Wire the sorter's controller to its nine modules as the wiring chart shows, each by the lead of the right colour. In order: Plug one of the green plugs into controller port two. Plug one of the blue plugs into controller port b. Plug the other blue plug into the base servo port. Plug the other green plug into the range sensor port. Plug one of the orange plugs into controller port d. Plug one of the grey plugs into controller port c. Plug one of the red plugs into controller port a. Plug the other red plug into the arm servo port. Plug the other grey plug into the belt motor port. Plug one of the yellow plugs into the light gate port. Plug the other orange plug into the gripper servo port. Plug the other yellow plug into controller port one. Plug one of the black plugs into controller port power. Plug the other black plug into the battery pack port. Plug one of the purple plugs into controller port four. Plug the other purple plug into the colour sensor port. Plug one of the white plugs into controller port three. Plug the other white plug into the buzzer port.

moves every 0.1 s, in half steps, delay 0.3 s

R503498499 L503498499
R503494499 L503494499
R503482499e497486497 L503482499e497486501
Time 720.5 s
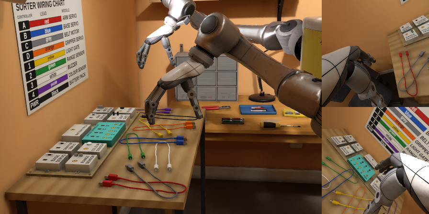C517 R494568623500600500401500484104t509490633i525612635m507613635r489613631e562546698 L505577490500600500599500516104t509510633i525388635m506387635r489387631e585559430

R503464499e497472497 L502466501e497472503
R504450499e495458496 L502450501e497456503
R504446499e495454496 L504444499e497452503
R502444501e495452496 L503444499e497450501
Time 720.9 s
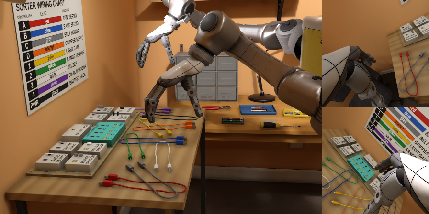C517 R494566623500600500401500484104t509490633i525612635m507613635r489613631e562545698 L505575490500600500599500516104t509510633i525388635m506387635r489387631e585558430

R502450501e497456497 L503452499e497456501
R503460499e497462497 L502460501e497462501
R503464499e497468497 L502464501e497468503
R503460499e497464497 L503460499e499462502
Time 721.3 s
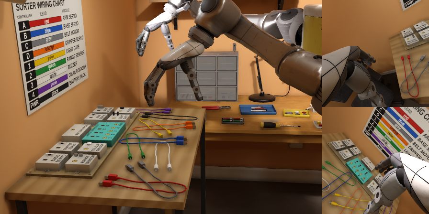C517 R494555623500600500401500484104t509490633i525612635m507613635r489613631e561535697 L505564490500600500599500516104t509510633i525388635m506387635r489387631e584548430

R502456501e497458497 L503456499e499458502
R504460499e498458499 L504460499e500458500
R504472499e498470499 L504472501e499472502
R503488499
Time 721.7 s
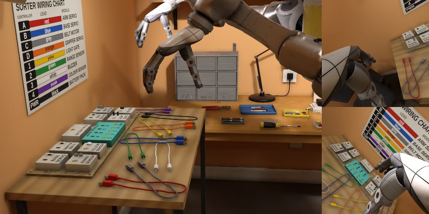C517 R494548623500600500401500484104t509490633i525612635m507613635r489613631e561527697 L505557490500600500599500516104t509510633i525388635m506387635r489387631e584540430

hold
L501500498
hold
hold
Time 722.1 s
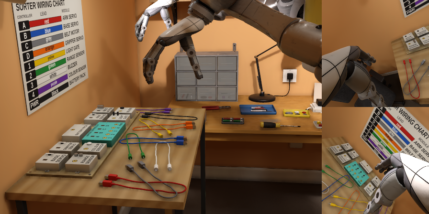C517 R494542623500600500401500484104t509490633i525612635m507613635r489613631e562521698 L505551490500600500599500516104t509510633i525388635m506387635r489387631e585534430

L504498499
Ri498500500m499486499r500495501
Ri495500500m498458489r499471498
Ri493500500m499440463r499437474
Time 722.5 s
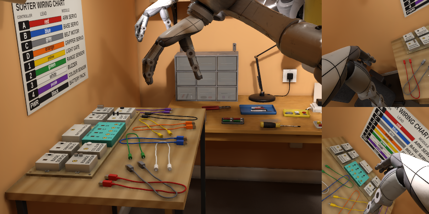C517 R494542623500600500401500484104t509490633i525612635m507613635r489613631e562521698 L505551490500600500599500516104t509510633i525388635m506387635r489387631e585534430

Ri494500499m501453449r501439447
Rm502478459r505467447
Rm501495481r502494470
Rm501499494r499498491
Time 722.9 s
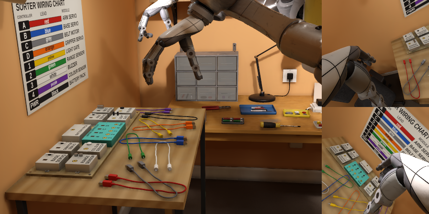C517 R494542623500600500401500484079t509490633i519612635m505558611r483561618e562521698 L505552490500600500599500516104t509510633i525388635m506387635r489387631e585534430

Rm500500498r500499495
B501502500
B507509502
B516520504
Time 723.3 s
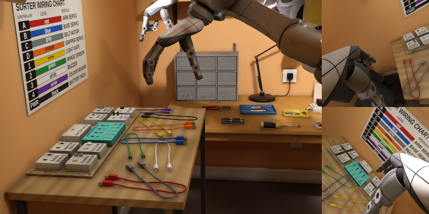C517 R494542623500600500401500484071t509490633i517608636m507547581r489543575e562521698 L505551490500600500599500516104t509510633i525388635m506387635r489387631e585534430

B525532506
B532541507
B536547508
B537548508
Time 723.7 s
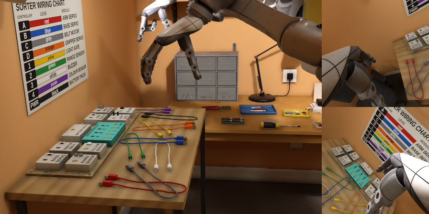C517 R491542618500600499401500484071t509490633i517608636m507547580r489543571e559521693 L503551484500600499599500516104t509510633i525388635m506387635r489387631e583534426

B535546508
B531540507
B523530506
B514518504
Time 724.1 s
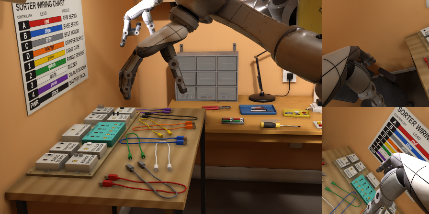C517 R479543594501600500402501482071t509490633i517608636m507547580r489543571e545521671 L494552460500600500598499519104t509510633i525388635m506387635r489387631e576534404

hold
hold
hold
hold
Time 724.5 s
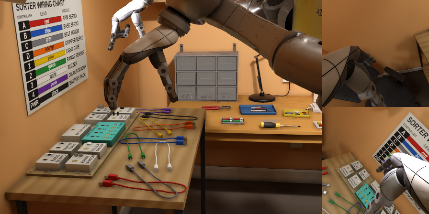C517 R471542575500600501402501480071t509490633i517608636m507547580r489543571e536521655 L488552442500600501598499520104t509510633i525388635m506387635r489387631e571534388

hold
hold
hold
hold
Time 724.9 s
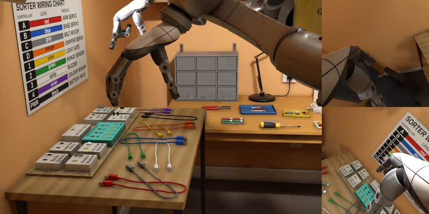C517 R472542578500600500402500480071t509490633i517608636m507547580r489543571e536521654 L488551445500600500598500520104t509510633i525388635m506387635r489387631e570534388

hold
hold
hold
R502500494498500499500
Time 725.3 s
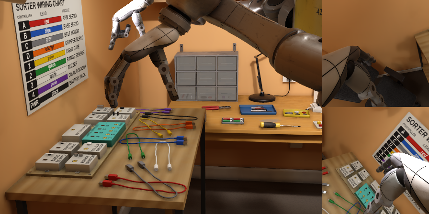C517 R471542577500600500402500480071t509490633i517608636m507547580r489543571e536521654 L488551444500600500598500520104t509510633i525388635m506387635r489387631e570534388

R506506487494500498500
R510514476487498494500e496510499
R514522463478496489500e497514497
R517528449470498484500e497518497
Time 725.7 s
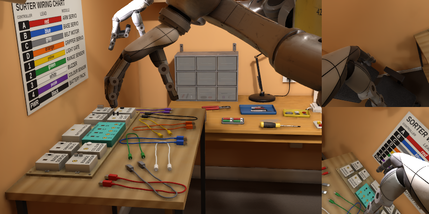C517 R471543576501600499402500480071t509490633i517608636m507547580r489543571e536521654 L488552444500600500598500520104t509510633i525388635m506387635r489387631e570534388

R521534435461500479500e497528497
R527534423452502474500e496534494
R532534416443506467500e497542495
R531522411435512460500e503544499
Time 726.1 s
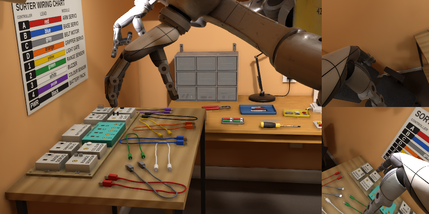C517 R474548567510598482403506478071t509490633i517608636m507547580r489543571e535523654 L488551444500600500598500520104t509510633i525388635m506387635r489387631e570534388

R527510410425520452500e502548494
R520494412416530441500e507554498
R506472422408542426500e506558494
R486446441401552409500e511558497
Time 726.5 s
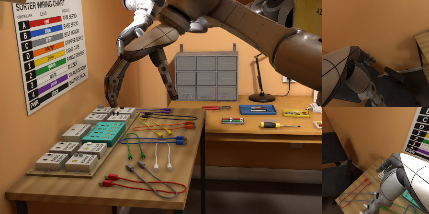C517 R481553548530578445405521478071t509490633i517608636m507547580r489543571e535530653 L488551444500600500598500520104t509510633i525388635m506387635r489387631e570534388

R468426464400558394500e513554498
R454412491402556386500e513548498
R450410511406548381500e511540497
R452414524409540380500e509536497
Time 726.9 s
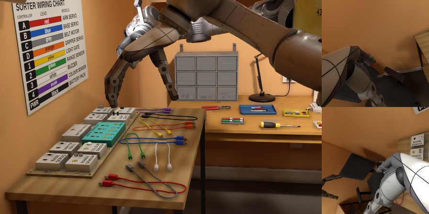C517 R481545533533520408417552481071t509490633i517608636m507547580r489543571e537540653 L488552444500600500598500520104t509510633i525388635m506387635r489387631e570534388

R455424534411530380500
R462438540413522379500
R465454541413514379500
R472472541413510379500
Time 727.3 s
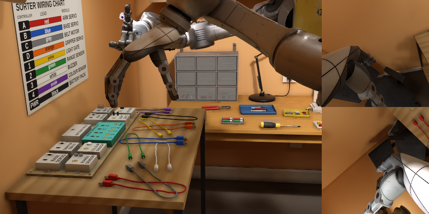C517 R467522535476445420475583450071t509490633i517608636m507547580r489543571e539546653 L488551444500600500598500520104t509510633i525388635m506387635r489387631e570534388

R475492538415506380500
R478512535416504378500
R481534532418506378500e508522496
R482556530420510377500e509520499
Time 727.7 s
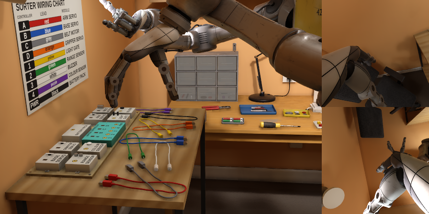C517 R458515545421454459525537410071t509490633i517608636m507547580r489543571e541550654 L488551444500600500598500520104t509510633i525388635m506387635r489387631e570534388

R484578529425514377500
R491606527432520375500
R500630527440526375500
R513644525449532378500
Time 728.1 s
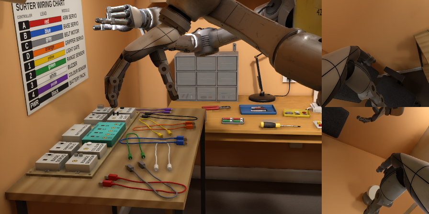C517 R452526552405516473518459410071t509490633i517608636m507547580r489543571e544554654 L488551444500600500598500520104t509510633i525388635m506387635r489387631e570534388

R527648526461534386500e511504506
R540640526473534396500e510498508
R549626524482532408500
R552608521488530420500
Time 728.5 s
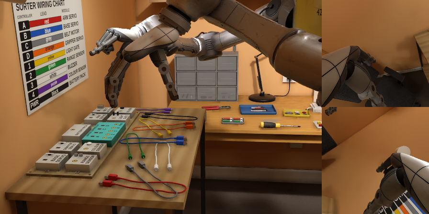C517 R454556557442575468453438437071t509490633i517608636m507547580r489543571e547558655 L488551444500600500598500520104t509510633i525388635m506387635r489387631e570534388

R551590519493526432500
R548572515497520444500
R541552511499516458500
R531534508501512471500
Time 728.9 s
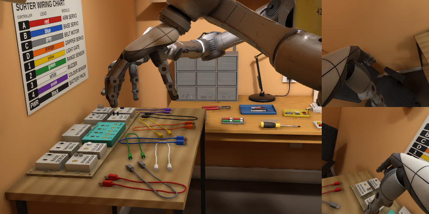C517 R465582562489593464412474459071t509490633i517608636m507547580r489543571e550558657 L488551444500600500598500520104t509510633i525388635m506387635r489387631e570534388

R520518504501506484500
hold
R502500501
hold
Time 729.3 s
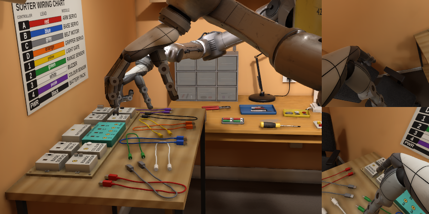C517 R473593564511592462405499470071t509490633i517608636m507547580r489543571e551558658 L488551444500600500598500520104t509510633i525388635m506387635r489387631e570534388

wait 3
R504496499
hold
R504496499
hold
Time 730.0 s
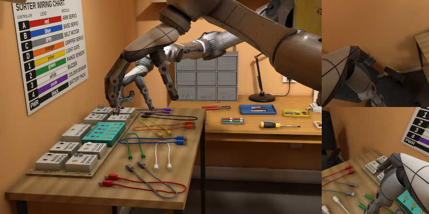C517 R473593564512592463405500470071t509490633i517608636m507547580r489543571e551558658 L488551444500600500598500520104t509510633i525388635m506387635r489387631e570534388

hold
hold
R498526506496504499500t501505501i499500500
R494556513492510498500t501509501i499496500
R491588520487514496500t502511501i500493500
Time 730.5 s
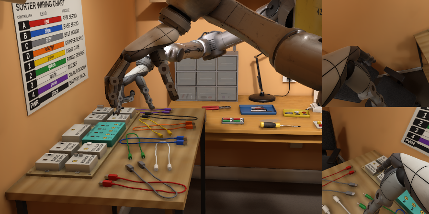C517 R474593564512592463405500470071t509490633i517608636m507547580r489543571e551558658 L488551444500600500598500520104t509510633i525388635m506387635r489387631e570534388

R488604523484516497500t502510500i500491499
R484604529484516497500t502509499i500491499
R481592532488516498500t502509496i500491495
R481572534490514499500t502510492i500490492
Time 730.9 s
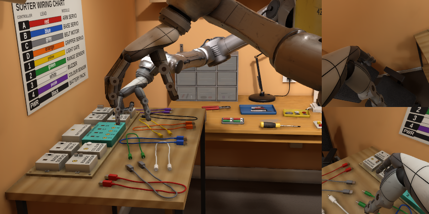C517 R472606567511589456403501476058t510500634i516601636m507547580r489543571e555564657 L488551444500600500598500520104t509510633i525388635m506387635r489387631e570534388

R482548530491510501500t502510490i500490490
R489524520t502510492i500491493
Rt502510495i501491496
Rt501508498i501490498
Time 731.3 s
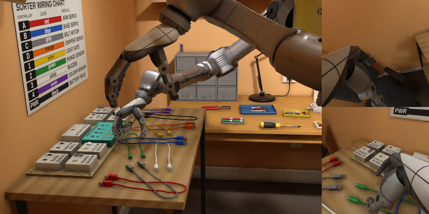C517 R468623573508584447401501486038t513513629i516587629m507547580r489543571e562574655 L488551444500600500598500520104t509510633i525388635m506387635r489387631e570534388

Ri501494500
Ri501495500
Rt501503500i501495500
Rt501505500
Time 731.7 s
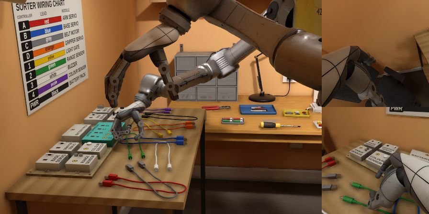C517 R467625575507584446401500487022t515524622i517577624m507547580r489543571e563576654 L488551444500600500598500520104t509510633i525388635m506387635r489387631e570534388

hold
Rt501504500
R502500488500500494500t500505499i500493498m500500499r500500499
R502504467503500484500t500502500i499500500m500500501r501500500
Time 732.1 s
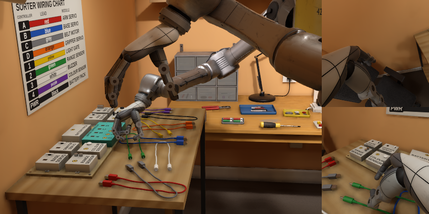C517 R467625575507584446401500487014t516529622i518570623m507547580r489543571e563576654 L488551444500600500598500520104t509510633i525388635m506387635r489387631e570534388

R503510451504500476500m500500501r500500501
R505514441505500472500m500500501r500500501
R505518447504500474500
R505524459503500484500
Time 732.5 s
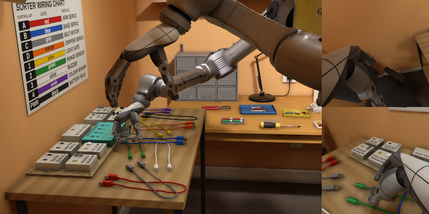C517 R467626572511584446401505487008t517533622i518567623m507547579r489543571e560576653 L488551444500600500598500520104t509510633i525388635m506387635r489387631e570534388

R506528475502500494500
R504524487
R502516494
hold
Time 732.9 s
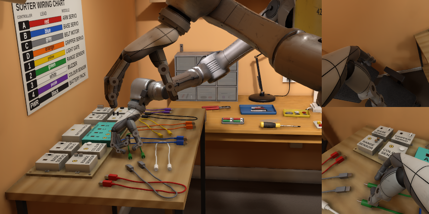C517 R468631561526582448403522488010t517532622i518570623m507547581r489543572e552578645 L488552444500600500598500520104t509510633i525388635m506387635r489387631e570534388

R498502499499500502500
R494500500500500506500
R492500499498500514500i500501501
R492502498497500522500
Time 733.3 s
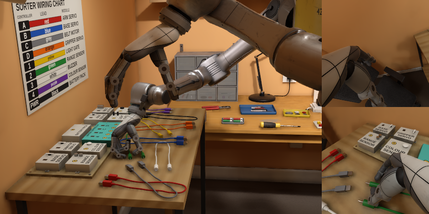C517 R468634560525582448403522488010t517532622i518569623m507547580r489543572e552580643 L488551444500600500598500520104t509510633i525388635m506387635r489387631e570534388

R494502498496500526500i500501501
R498502499496502526500
R500502500498502518500i499502501
R502502501499500510500
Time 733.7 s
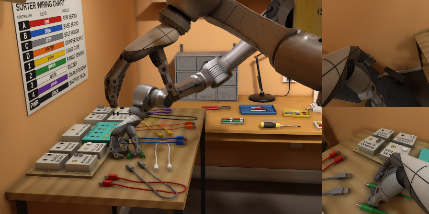C517 R466635560516583447401511487009t517532622i518568623m507547580r489543572e554582642 L488551444500600500598500520104t509510633i525388635m506387635r489387631e570534388

hold
hold
hold
hold
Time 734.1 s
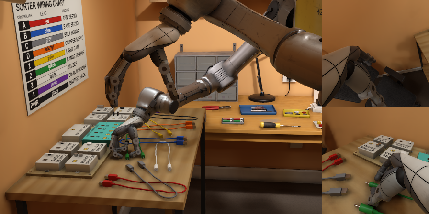C517 R465635559507584446401500487010t517532622i518569624m507547580r489543572e559587642 L488551444500600500598500520104t509510633i525388635m506387635r489387631e570534388

Rt500502500i500498500
Rt501504500i501495500
hold
Rt501504500i501495500
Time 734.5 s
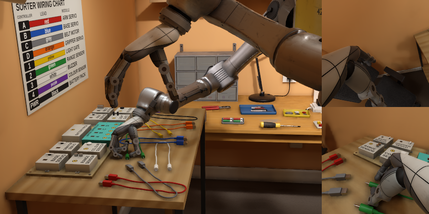C517 R465635559507584446401500487010t517532622i518569624m507547580r489543572e559587642 L488551444500600500598500520104t509510633i525388635m506387635r489387631e570534388

Rt500504500i500495500
hold
Rt500501500i500498499r500500499
Rt501513495i502487493m500500498r500500497
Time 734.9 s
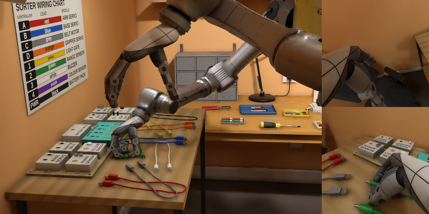C517 R465635560507584446401500487003t517536622i519564624m507547580r489543572e559587642 L488551444500600500598500520104t509510633i525388635m506387635r489387631e570534388

Rt503524489i505478485m500500496
Rt503528486i506474482r500500497
R500496500t502522490i505479487m500500497r500500497
R500488500t501517494i503484492m500500497r500500497
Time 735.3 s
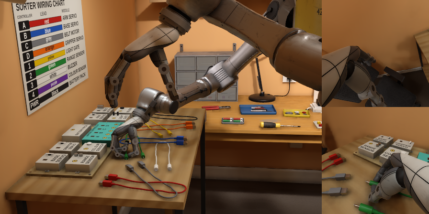C517 R465635560507584446401500487000t518538621i519561623m507547579r489543570e559587642 L488551444500600500598500520104t509510633i525388635m506387635r489387631e570534388

R500478500t500512496i502489495m500500497r500500497
R503466499t501512496m500500497r500500497
R503454499t500512496i501488494m500500497r500501497
R502436501t500512496m500500497r500501497
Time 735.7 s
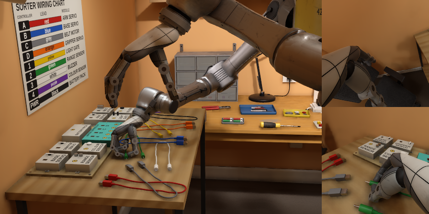C517 R465634560507584446401500487000t518539621i520561623m507547575r489543566e559586642 L488551444500600500598500520104t509510633i525388635m506387635r489387631e570534388

R503432499t501512495m500500497r500501497
R503456499t501513495i503487493m500500497r500501498
R502484501t501516493i503484491m500501498
Rt501513495i503486493m500501498r500502499
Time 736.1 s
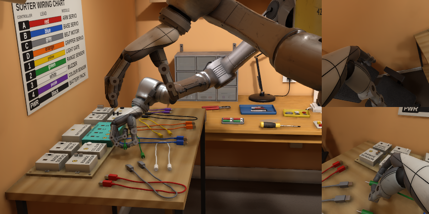C517 R465624560506584446401500488000t518539622i519561623m507547571r489544562e558583644 L488551444500600500598500520104t509510633i525388635m506387635r489387631e570534388

R502498501t501512495i500488493m500502499
Rt501513495m500501499
Rt501513495i499488494
Rt501512495i500488494
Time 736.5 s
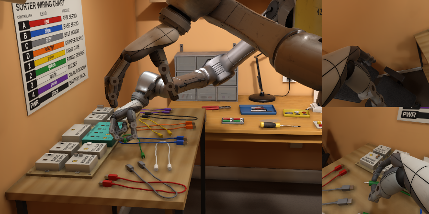C517 R465620560507584446401500487000t518539622i524561623m507548568r489546560e557581646 L488551444500600500598500520104t509510633i525388635m506387635r489387631e570534388

R502494501504500501500t501512495
R499482502516500503500
R496466505530498505500
R494450506544496508500t501514495i502486493
